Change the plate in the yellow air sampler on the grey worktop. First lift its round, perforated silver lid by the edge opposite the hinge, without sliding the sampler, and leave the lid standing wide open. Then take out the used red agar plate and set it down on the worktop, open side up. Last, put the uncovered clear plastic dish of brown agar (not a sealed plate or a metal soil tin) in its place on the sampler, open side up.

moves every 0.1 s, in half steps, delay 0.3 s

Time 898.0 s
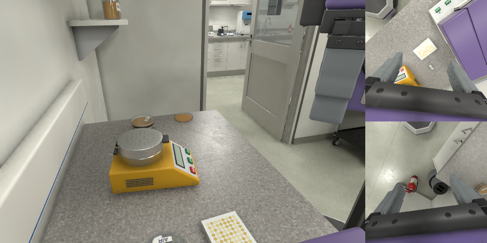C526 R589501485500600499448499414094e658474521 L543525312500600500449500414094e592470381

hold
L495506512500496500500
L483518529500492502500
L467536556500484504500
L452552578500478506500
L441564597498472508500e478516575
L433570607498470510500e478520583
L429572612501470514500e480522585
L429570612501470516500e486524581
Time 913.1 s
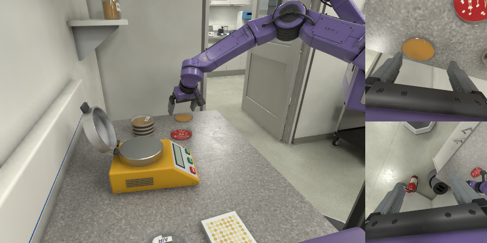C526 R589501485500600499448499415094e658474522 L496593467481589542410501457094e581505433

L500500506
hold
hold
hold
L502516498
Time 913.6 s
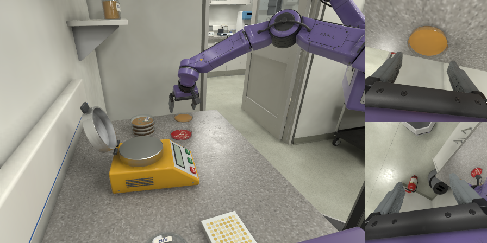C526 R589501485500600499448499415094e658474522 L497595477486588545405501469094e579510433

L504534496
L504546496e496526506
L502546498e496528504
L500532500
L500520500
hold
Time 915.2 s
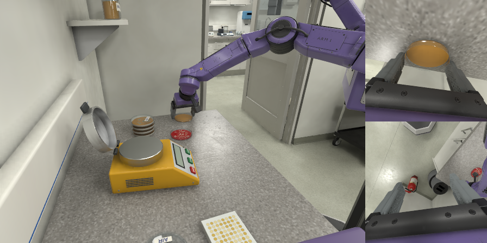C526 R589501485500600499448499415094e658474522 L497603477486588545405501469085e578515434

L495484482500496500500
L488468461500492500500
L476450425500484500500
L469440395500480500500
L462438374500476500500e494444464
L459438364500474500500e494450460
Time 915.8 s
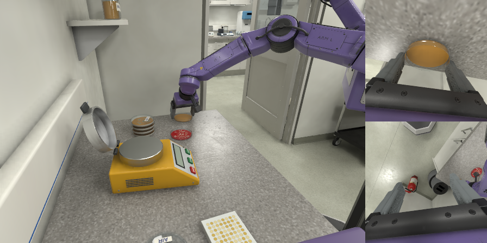C526 R589501485500600499448499415094e658474522 L496601475485588545405500468085e578513433

L457442362500472498500e492458458
L457444362500470498500
L457448360498470498500
L457452360498470500500
L457452360500472500500e483480447
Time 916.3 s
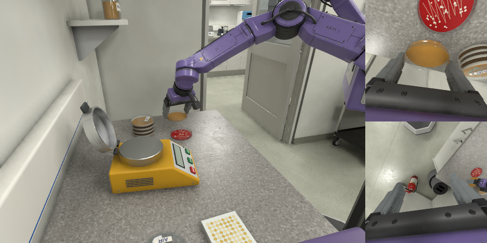C526 R589501485500600499448499414094e658474521 L489589452478588542412500453085e577502426

L457454358500472500500e481488445
L455456358500470500500e479494443
L455458356498470500500e479498439
L455462356498470500500e477504435
L457466354500470500500e475510433
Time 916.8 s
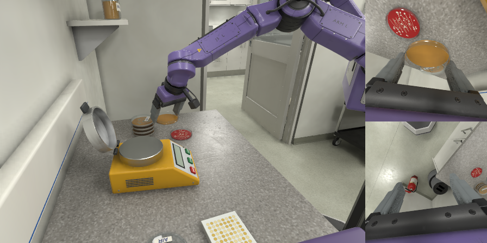C526 R589501485500600499448499415094e658474522 L481579423471588537423501436085e574497416

L457474356500470500500e474520429
L459486362500472502500e472528429
L466502388498478502500
L474514417500484502500
L486516455500490500500
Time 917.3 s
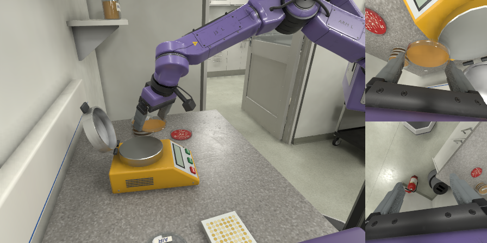C526 R589501485500600499448499415094e658474522 L472572394464588530438501422085e569498403

L493510478500494500500
hold
hold
hold
hold
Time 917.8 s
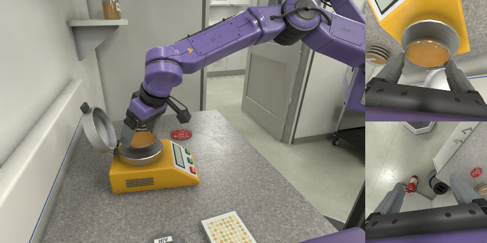C526 R589501485500600499448499415094e658474521 L467574378461588526447501415085e565503393

L500516500
L500530500
L500532500
L500522502500500500514
hold
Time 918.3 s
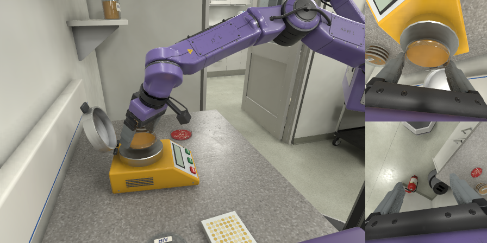C526 R589501485500600499448499415094e658474521 L467574378461588525447501415085e565504393

hold
hold
hold
hold
L502480500
L504458498
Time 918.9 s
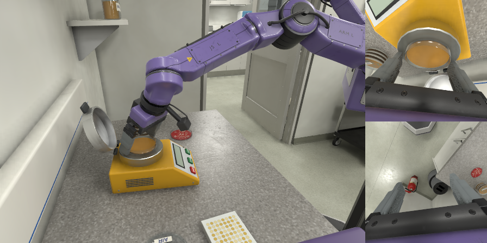C526 R589501485500600499448499415094e658474521 L467578378461588525447501415094e565506393

L512428493
L523408487e524442507
L541398478e534428508
L552400467e540424508
L552418467
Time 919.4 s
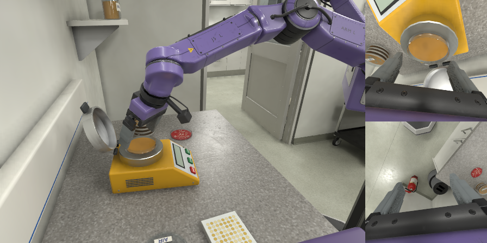C526 R589501485500600499448499415094e658474521 L468572378461588525447501415094e566503393

L545440472
L527464483
hold
hold
hold
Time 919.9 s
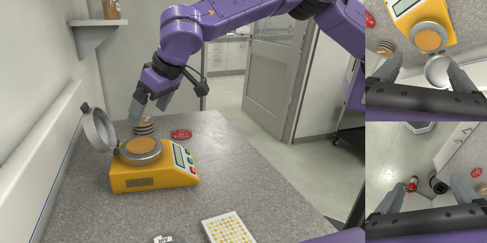C526 R589501485500600499448499415094e658474521 L476555373460588525447500415094e573489394

hold
hold
hold
hold
hold
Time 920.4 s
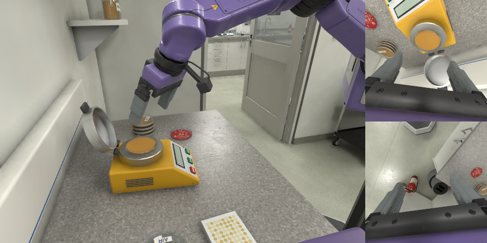C526 R589501485500600499448499415094e658474521 L478553371461588525447501415094e574487394

hold
hold
hold
hold
hold
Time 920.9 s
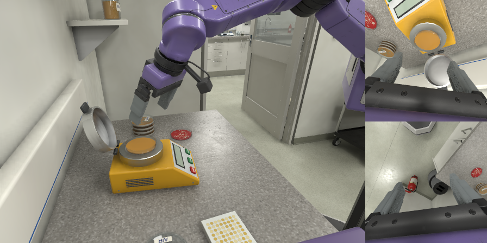C526 R589501485500600499448499415094e658474521 L478553371461588525447501415094e574487394

done
